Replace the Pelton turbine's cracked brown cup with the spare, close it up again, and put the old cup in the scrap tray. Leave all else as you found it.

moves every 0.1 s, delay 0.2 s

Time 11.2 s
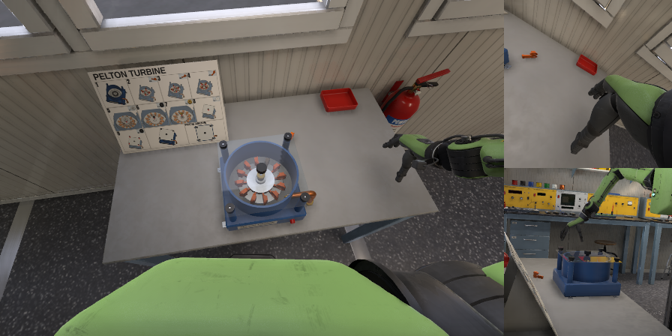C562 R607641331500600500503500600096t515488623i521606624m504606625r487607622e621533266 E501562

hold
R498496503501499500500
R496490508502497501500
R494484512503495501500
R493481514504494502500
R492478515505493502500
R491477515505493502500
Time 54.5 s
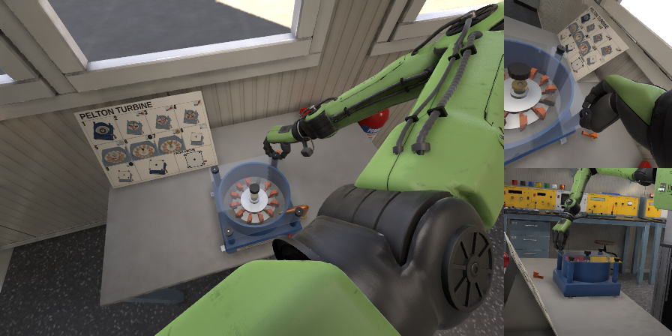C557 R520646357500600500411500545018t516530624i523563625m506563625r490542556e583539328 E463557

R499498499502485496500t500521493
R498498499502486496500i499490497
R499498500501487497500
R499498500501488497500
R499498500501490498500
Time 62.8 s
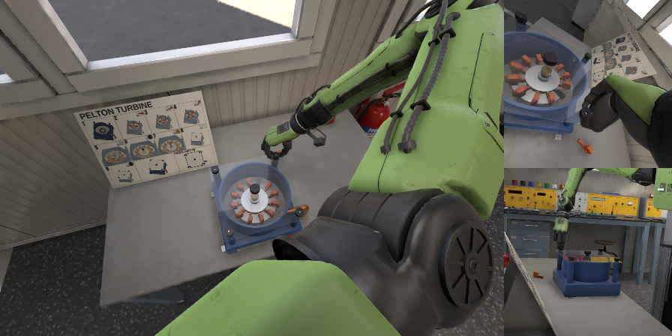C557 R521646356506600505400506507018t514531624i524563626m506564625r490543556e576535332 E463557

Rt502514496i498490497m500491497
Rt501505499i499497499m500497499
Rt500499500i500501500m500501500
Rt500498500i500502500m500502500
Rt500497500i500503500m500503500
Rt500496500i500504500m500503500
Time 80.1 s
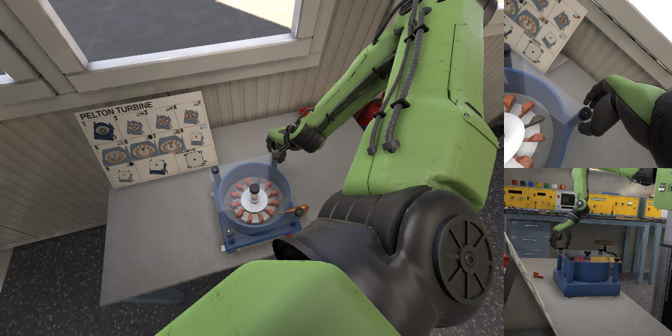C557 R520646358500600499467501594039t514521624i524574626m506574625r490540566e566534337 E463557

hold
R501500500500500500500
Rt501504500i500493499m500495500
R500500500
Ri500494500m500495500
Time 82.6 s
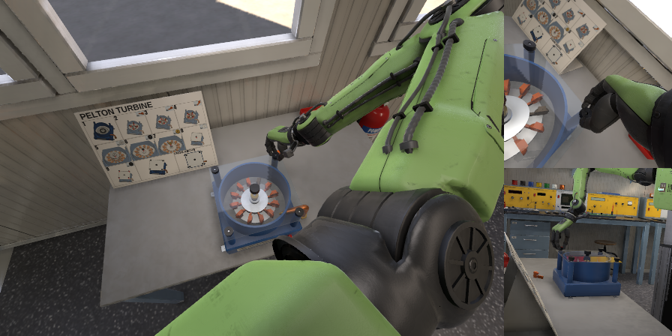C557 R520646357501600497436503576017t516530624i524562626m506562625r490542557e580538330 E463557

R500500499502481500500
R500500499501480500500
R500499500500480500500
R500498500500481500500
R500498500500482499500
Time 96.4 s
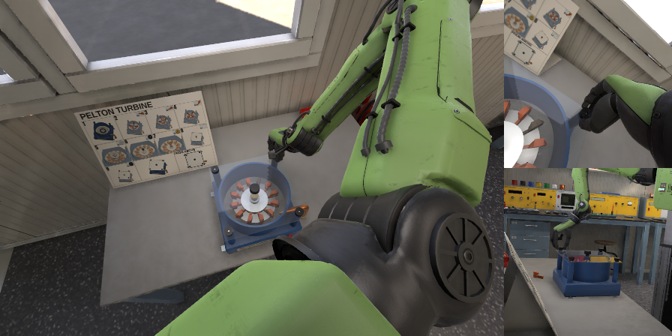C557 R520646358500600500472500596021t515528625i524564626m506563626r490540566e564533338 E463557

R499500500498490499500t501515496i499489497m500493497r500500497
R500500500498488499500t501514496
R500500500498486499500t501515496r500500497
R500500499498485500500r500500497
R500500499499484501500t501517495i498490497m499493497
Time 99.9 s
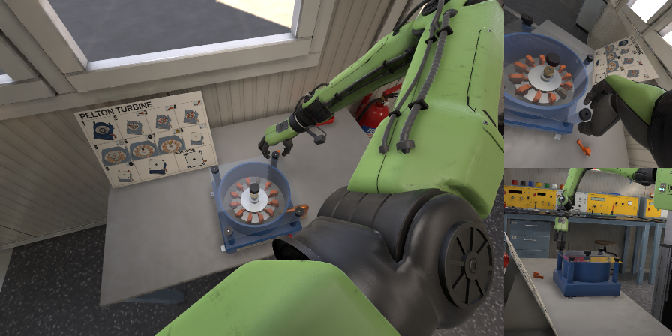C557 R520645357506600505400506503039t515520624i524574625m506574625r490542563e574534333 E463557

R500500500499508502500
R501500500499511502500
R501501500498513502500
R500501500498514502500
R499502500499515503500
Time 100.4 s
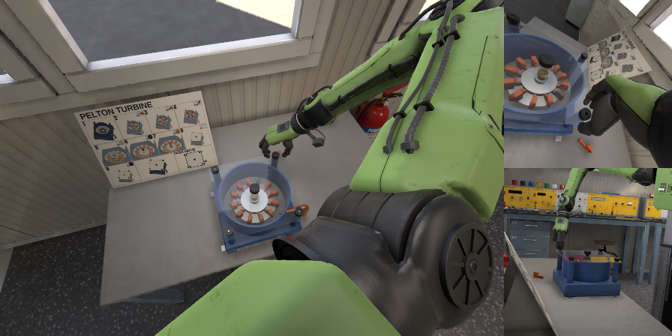C557 R520645357504600502402503518039t515520625i524574625m506574625r490541566e578536331 E463557

R499502500499516503500
R500502500499517502500
R500502500499518501500
R500501500500519500500
R500500500500519500500
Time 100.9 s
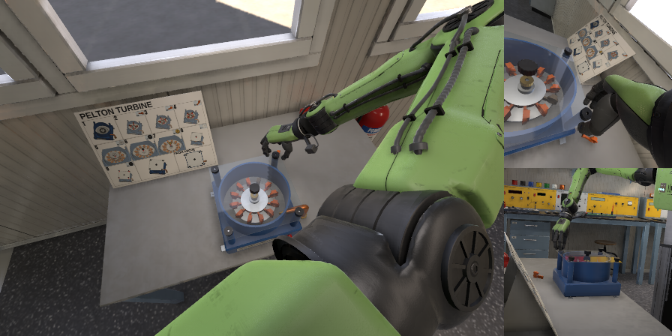C557 R520646357500600500412500547039t515520625i524574625m506574625r490541566e583540328 E463557

R500500500499519500500
R500499500498519499500
R500499500498519498500
R499499500499518498500
R499500500499518499500
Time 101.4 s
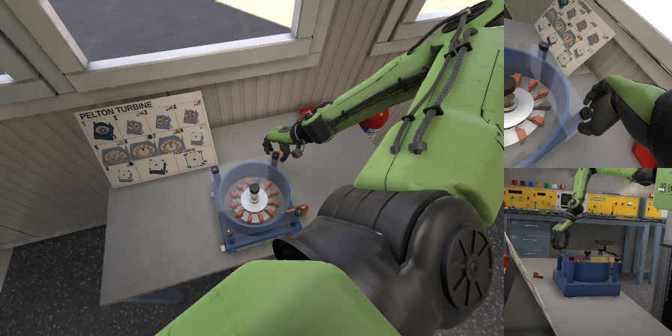C557 R520646357501600497433503574039t515520625i524574625m506574625r490541566e580538330 E463557

R499500500500517499500
R500500500501516499500
R500500499502515500500
R499500499502513501500
R499500499502511501500
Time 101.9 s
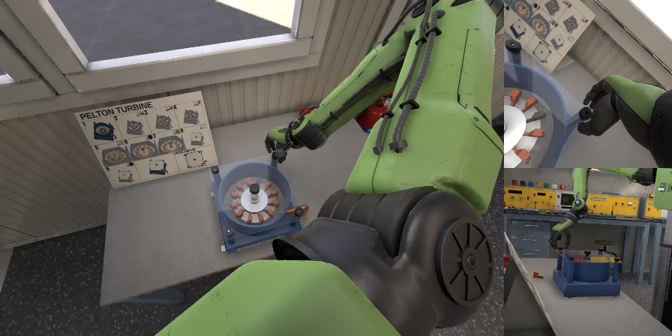C557 R520646357501600497459503591039t515520625i524574625m506574625r490541566e570534335 E463557

R500501499502510501500
hold
hold
hold
Rt500506500i500495500m500495500
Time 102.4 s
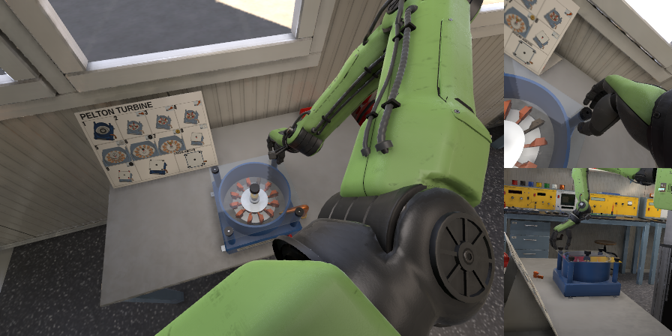C557 R520646357500600500472500596039t515520625i524574625m506574625r490541566e564533338 E463557

hold
Rt500505500i500494500m500495500
Rt500505500i500494500m501495500
Rt500504500i500494500m501495500
Rt500505500i500494500m500495500
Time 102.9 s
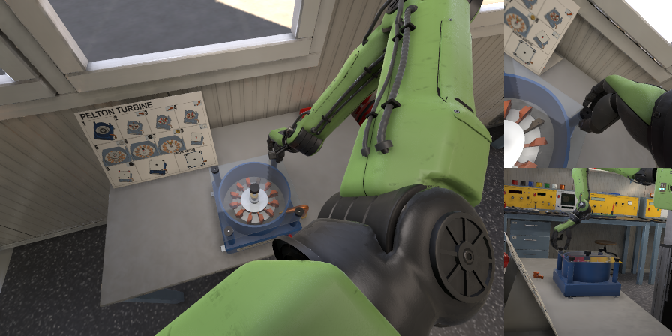C557 R520646357500600500472500596027t515526625i524568626m506568625r490541566e564533338 E463557

Rt500505500i500499500m500495500
Rt500503499i499497499m500498499
Rt501511497i498493498m500495498r500500498
Rt501515495i498491497m499493497r500500497
R500500500500498500500
R500500500499494499500t501515495i499490497m500493497r500500497
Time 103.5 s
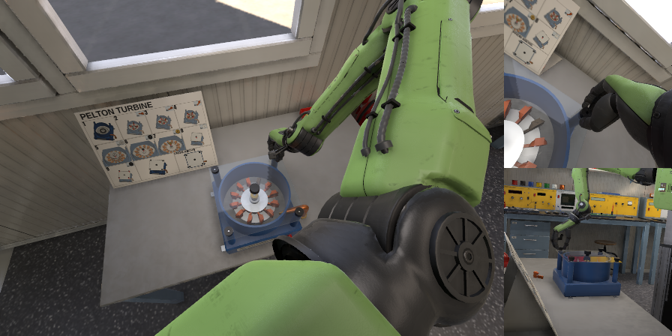C557 R520646357500600500472500596018t515530624i524563626m506564625r490541564e564533338 E463557

R500499500499491499500t501515495m500493497r500500497
R500499500498488499500t501516495
R499499500498486500500m500493497r500500497
R499499500499485500500t501518494i498489497m500492497
R500499500500484501500t501519494r500501497
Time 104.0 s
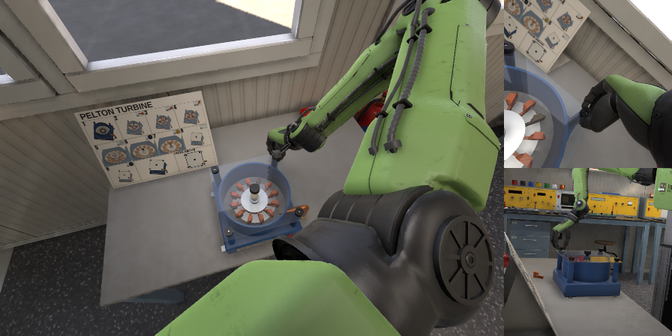C557 R520646357502600497455504589018t516531624i524563625m506563625r490541560e571534335 E463557

R500500500500483501500
R500500500501483502500t501521493i498488496m499491496r500501498
R500500500502482502500r500501499
R500500500502481501500r500501499
R499500500502481500500i497488496
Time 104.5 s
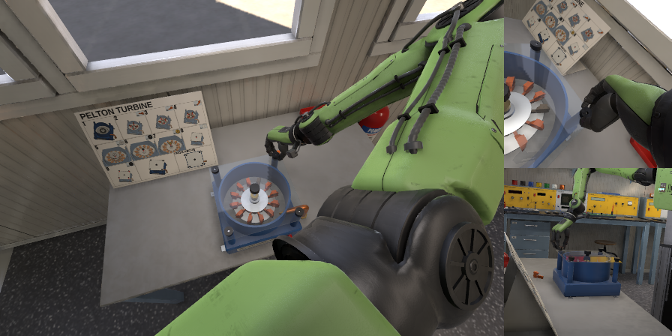C557 R520646357500600498430501572017t516531624i525562626m506563625r490542556e582539328 E463557

R499500500501481500500
R500499500500481500500
R500499500500481499500
R500498500501482499500
R500497500501482498500
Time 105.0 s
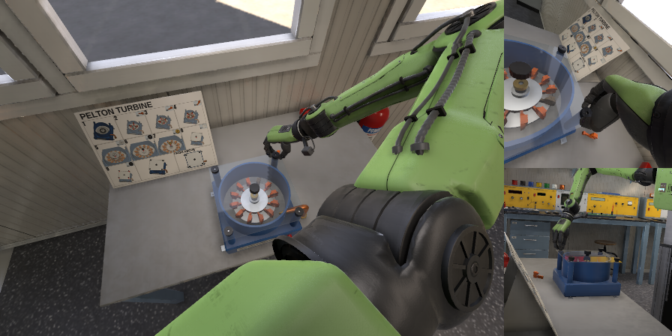C557 R520646357501600500410501543017t515531624i524563626m505563625r490543556e583539328 E463557

R500497500501483498500
R499497500501485498500
R498496499502486498500
R499496499502487497500
R498497499501489497500
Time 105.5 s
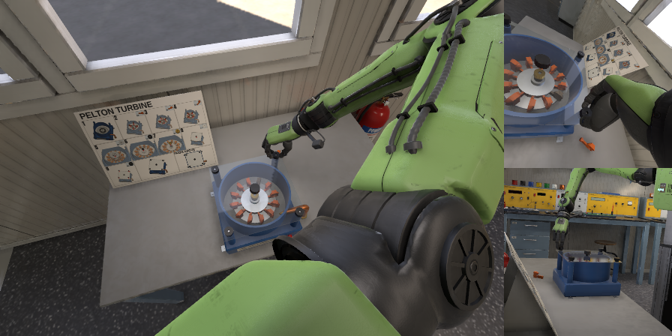C557 R521645356503600503401503515017t516532624i524563626m505563625r490543556e578536331 E463557

R498497499501492498500t500519493i498485495m501490496
hold
hold
hold
Rt500510497i498493498m500494498
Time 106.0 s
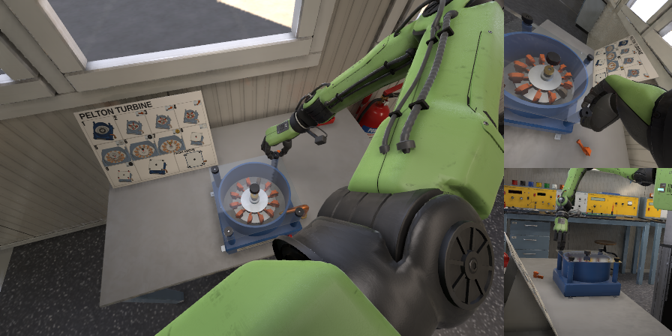C557 R521645356506600505400505503017t515532624i525563626m507564626r490543556e575535332 E463557

Rt501500500i500501500m499500500
Rt500499500i500502500m500501500
Rt500498500i500503500m500503500
Rt500497500i500504500m500504500
Rt500493499i500508499m500508499r500499502
Rt501491499i499508499r500499505
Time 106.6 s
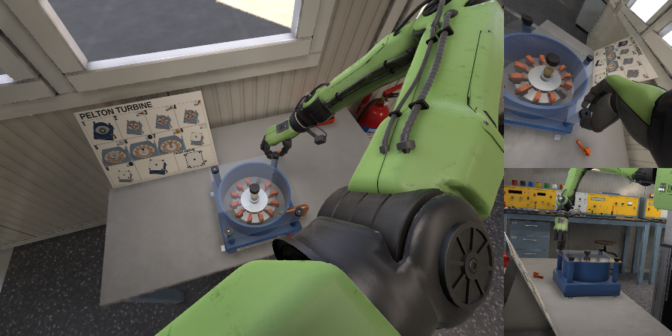C557 R520645357506600505400505503023t514529625i525566626m506567626r490543556e574534333 E463557

Rt501493500r500499505
Ri499502500m500501500r500499506
Rr500499505
R500500500500502500500r500499504
R500500500499506501500
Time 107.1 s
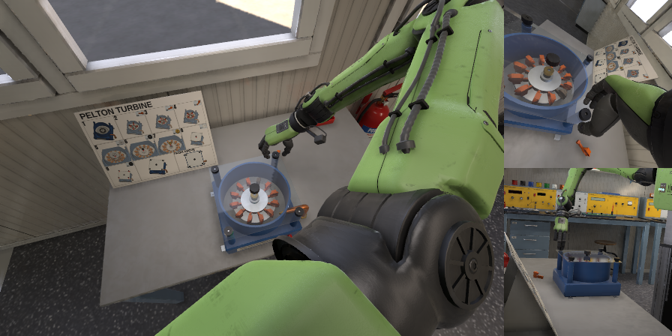C557 R520645357506600505400506503040t515520624i524574625m506574625r490541563e574534333 E463557

R500500500499510502500r500500501
R500501500499512502500
R501502500499513502500
R500501500499515502500
R500501500499516502500
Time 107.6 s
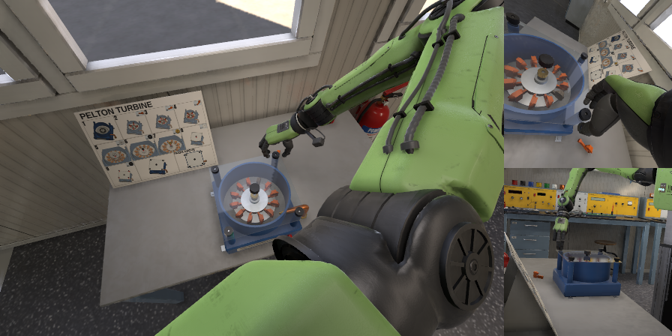C557 R520645357504600503402503518040t515520624i524574625m506574625r490540566e578536331 E463557

R500501500499517502500
R500502500499518502500
R500501500499518501500
R500501500499519500500
R499500500499519500500
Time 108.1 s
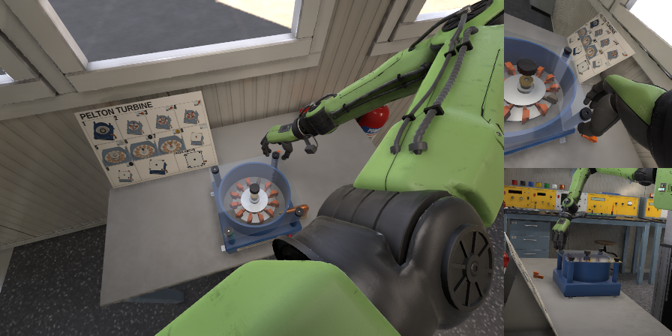C557 R520646357501600500410501544040t515520624i524574625m506574625r490540566e582539328 E463557

R499500500499519500500
R500500500499519499500
R500500500498519498500
R499499500499518498500
R499499500500517499500
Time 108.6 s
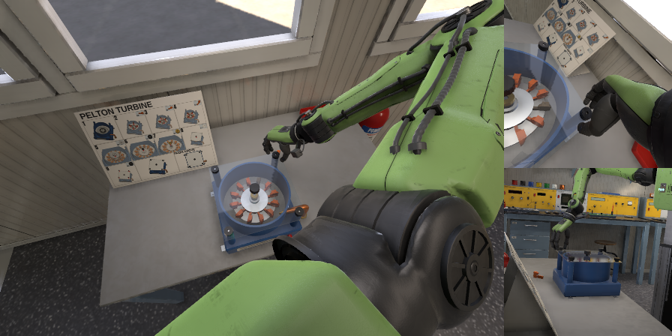C557 R520646357501600497434503575040t515520624i524574625m506574625r490540566e579538330 E463557

R499500500501516499500
R500500499501515500500
R500500500502514500500
R500500499502513501500
R500500499502511501500
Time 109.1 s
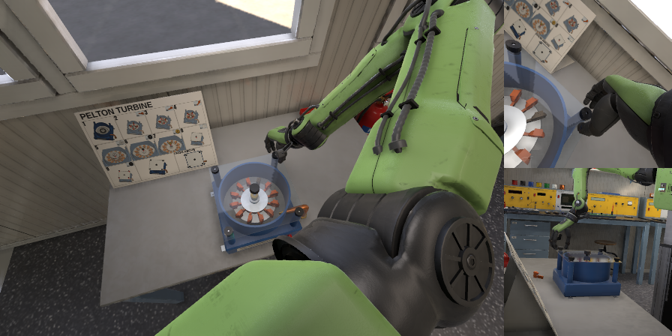C557 R520646357501600497459503591040t515520624i524574625m506574625r490540566e569534336 E463557

R500500500502507501500
R500500500501503500500
hold
R500500500500500500500
R500500500t500505500i500495500m500495500
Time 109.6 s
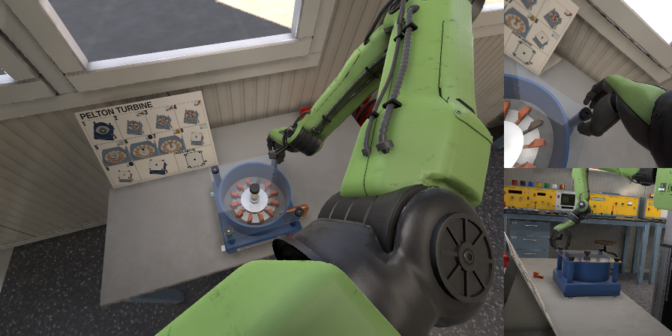C557 R520646358500600500472500596040t515520624i524574625m506574625r490540566e564533338 E463557

hold
Rt500505500i500495500m500495500
Rt500504500i500495500m500495500
Rt500504500i500495500m500495500
Rt500504500i500495500m500495500
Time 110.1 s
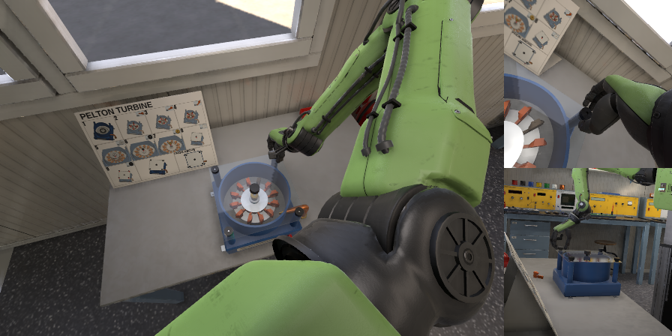C557 R520646358500600500472500596028t515525624i524568625m506568625r490540566e564533338 E463557

Rt500504500i500495500m500495500
Rt499504500i500495500m500495500
R499500500500498500500t500503499i499498499m500498499
R499500499499494499500t501512496i498495498m500495497r500500498
R500500499498490499500t502520494i498492497m499492496r500500497
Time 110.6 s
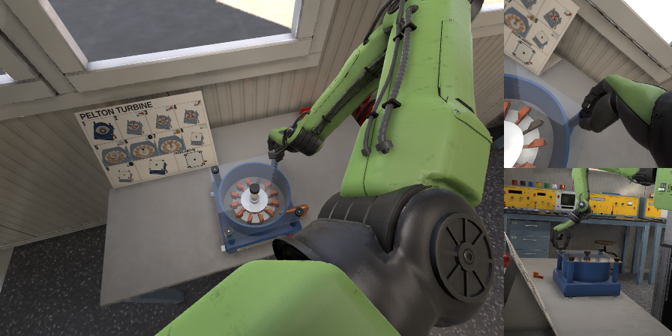C557 R520646358500600500471500596020t515528625i524563626m506563626r490540566e564533338 E463557

R500500500498488499500t502521493i499490497m499490496
R499499500498487500500i499489497r500500497
R499500500498485500500m500490496r500500497
R499500500499484501500
R500499499500483501500t501520493r500500497
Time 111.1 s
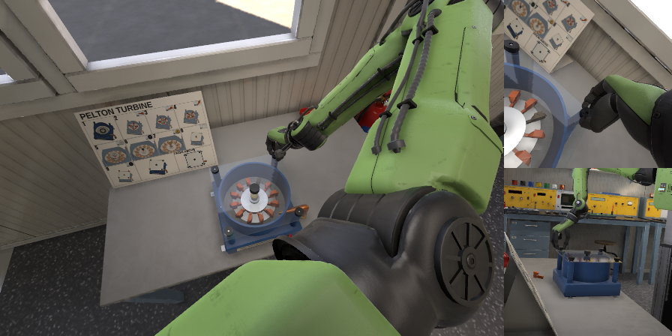C557 R520646357502600496451504587017t516530624i524562625m506562625r490541561e573535334 E463557

R500500499501482501500
R500500499501481501500
R499500499502481501500t500520493r500501498
R499500499502481501500
R499500499501481501500
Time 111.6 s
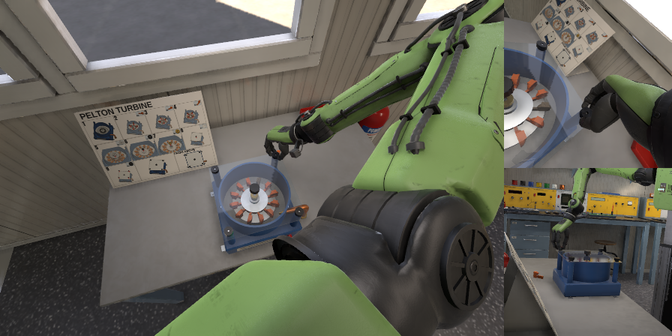C557 R520646357501600498427502569017t516530624i524562625m506562625r490541558e581539329 E463557

R500499500500481500500r500501499
R500499499500481499500
R500498499501482498500
R500498499502483498500
R499497499501484498500
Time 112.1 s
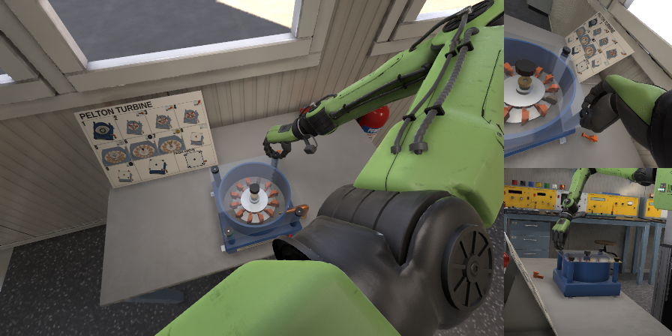C557 R520646357502600501407501537017t515530624i524562625m506562625r490542556e582539329 E463557

R499497499501485498500
R499497499502486497500
R499497499502487497500
R499497499501489498500
R499497499501492498500
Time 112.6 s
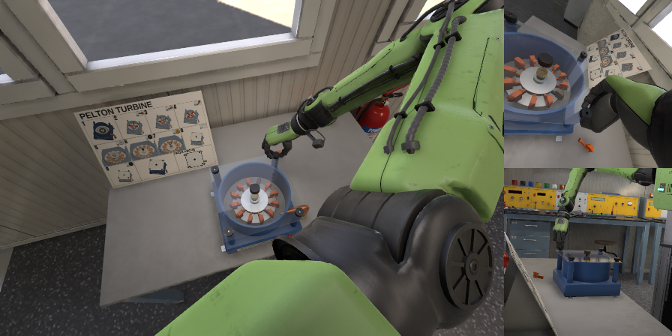C557 R521646356505600504401504513017t515531624i524563626m506563626r490542556e578536331 E463557

hold
hold
Rt501514496i498491497m500491496r500501500
Rt500505499i499497499m500497499r500501500
Rt500499500i500501500m500501500r500499500
Rt500498500i500502500m500502500r500499500
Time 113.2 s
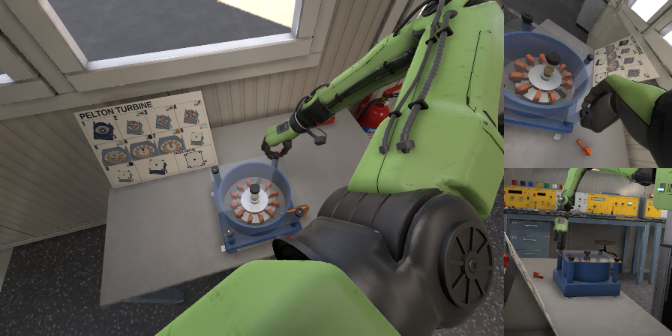C557 R521645356506600505400506503018t515531624i524563626m506564626r490543556e575534332 E463557

Rt500497500i500503500m500503500
Rt500496500i500504500m500503500
Rt500491500i500508500m500509499r500499504
Rt500493500m500507499r500498506
Rm500504499r500499507
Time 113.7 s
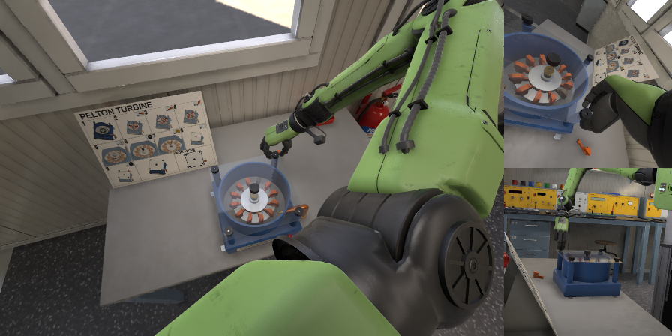C557 R520645357506600505400506503025t515528624i524567626m506568626r490542556e574534333 E463557

Rr500499505
Rr500500504
R501500500499504501500
R501500500499508502500
R501500500499511503500i499500499
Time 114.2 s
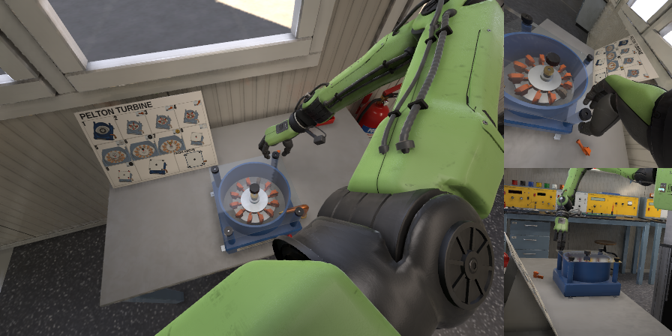C557 R520645357506600505400506504038t514521624i524574626m506574625r490540565e575534333 E463557

R500500500499513503500
R500501500498514502500
R500501501498515502500
R499501501499517502500
R500502500499518502500
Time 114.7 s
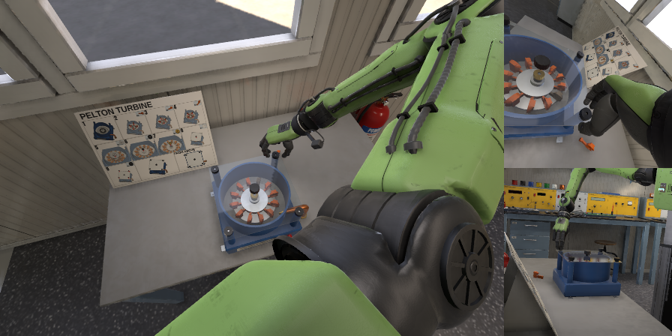C557 R520645357502600501403502526038t514521624i523574625m506574625r490540566e580538330 E463557

R500502499500518501500
R500501499500518501500
R500500500500519500500
R500500500499519499500
R500499500498519499500
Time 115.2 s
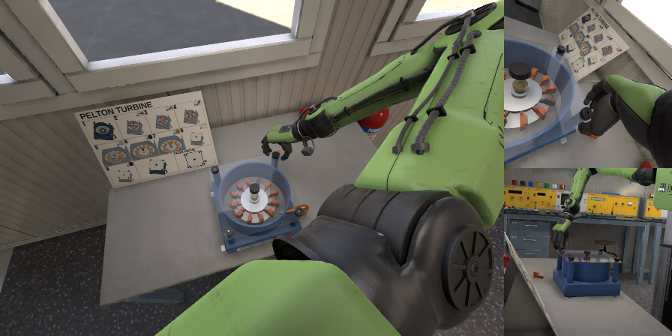C557 R520646357500600500417500556038t514521624i523574625m506574625r490540566e584540327 E463557

R499499500498519499500
R499499500499518499500
R499500500499518499500
R500501500500517499500
R500500500501516499500
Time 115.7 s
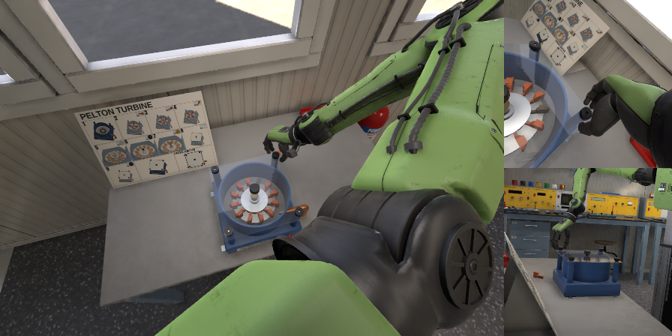C557 R520646357501600497441503581038t514521624i523574625m506574625r490540566e577537331 E463557

R500500499501514499500
R499500499502513500500
R500500500502512501500
R500500499502510501500
hold
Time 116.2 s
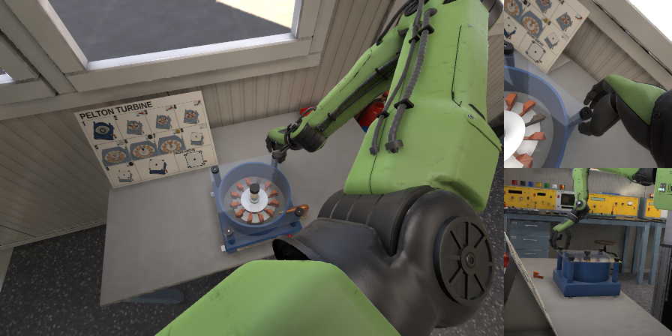C557 R520646358501600499465501594038t514521624i523574625m506574625r490540566e567534337 E463557

R500500500500502500500
hold
Rt501504500i500496500m500495500
hold
Rt500504500m500495500
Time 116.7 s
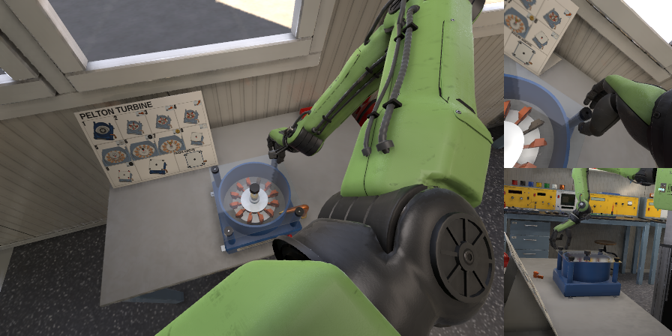C557 R520646358499600500472500596038t515521624i523574625m506574625r490540566e564533338 E463557

Rt500503500i500496500m500495500
Rt500503500m500495500
Rt500503500i500497500m500495500
Rt500504500i500497500m500495500
Rt500504500i500497500m500495500
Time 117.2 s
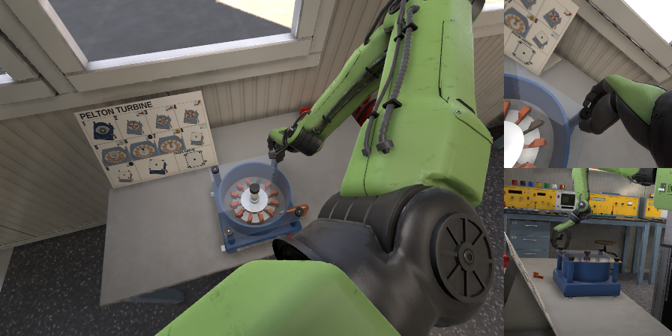C557 R520646358499600500472500596025t515526624i523567625m506565625r490540566e564533338 E463557

Rt500504500i500497500m500500499
Rt500499500i500496500
R499500499500498499500t500501499i500501500m500498499
R499500500499494499500t501509497i500498499m500493498r500500499
R499500500498490499500t501516496i499494498m500490497r500500497
